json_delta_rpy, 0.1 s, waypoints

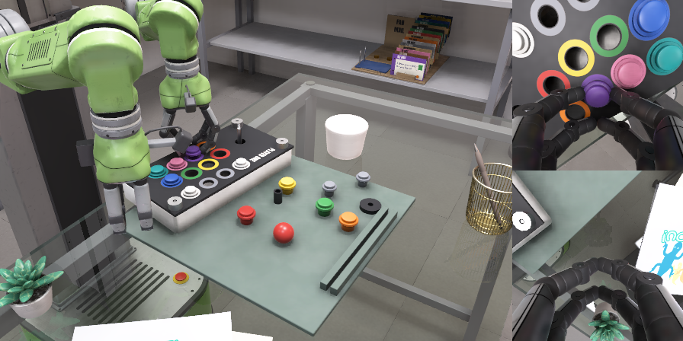R 462 -248 113, -3 -2 -100, 73 -68 -1, 0, tips 18 -4 147, 18 5 146, -18 5 146, -18 -4 146. L 342 19 69, 0 0 -100, -70 -72 0, 25, tips 19 20 147, 18 -21 147, -18 -8 142, -18 7 142. Base. Camera 912 -600 551, -47 69 -55, 84 55 -2

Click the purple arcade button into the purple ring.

{"right": {"position": {"x": -0.8, "y": 0.6, "z": -0.3}, "rotation": {"roll": -0.2, "pitch": 0.0, "yaw": -0.8}, "thumb": {"thumb_x": 0.1, "thumb_y": 9.2, "thumb_z": -4.5}, "index": {"index_x": 0.0, "index_y": -13.7, "index_z": -6.6}, "middle": {"middle_x": 0.0, "middle_y": -11.8, "middle_z": -5.3}, "ring": {"ring_x": 0.0, "ring_y": 12.3, "ring_z": -6.1}}, "left": {"position": {"x": 0.2, "y": 0.8, "z": 1.0}, "rotation": {"roll": -0.3, "pitch": 0.1, "yaw": 0.7}, "grip": 0.28, "thumb": {"thumb_x": 0.0, "thumb_y": 5.4, "thumb_z": 0.1}, "index": {"index_x": 0.0, "index_y": -5.5, "index_z": 0.2}, "middle": {"middle_x": 0.0, "middle_y": -5.3, "middle_z": 1.2}, "ring": {"ring_x": 0.0, "ring_y": 5.3, "ring_z": 1.2}}, "base": {"forward": 0.1, "left": -0.5, "turn_left": 0.0}}
